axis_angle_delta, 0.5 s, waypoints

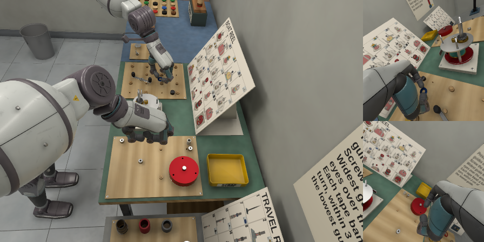R 623 -235 168, 0 0 -100, 100 -1 0, 12, tips 24 35 133, 26 81 135, 9 54 93. L 666 177 39, 0 1 -100, -77 64 0, 7, tips 24 -38 134, 27 -74 136, 9 -55 81. Base. Camera 643 -603 728, 11 62 -78, 99 -7 8

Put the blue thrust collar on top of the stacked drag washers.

right position: 0.0 0.0 0.0; gripper: 1.1; thumb: 0.0 0.0 0.0; index: 0.0 0.0 0.0; middle: 0.0 0.0 0.0
left position: -6.2 -13.9 12.1; rotation: 0.33 0.84 -0.43 0.1; gripper: 0.0; thumb: 0.0 -0.4 -0.1; index: 0.1 0.4 -0.2; middle: 0.0 0.0 0.0
base: 0.0 0.0 0.0
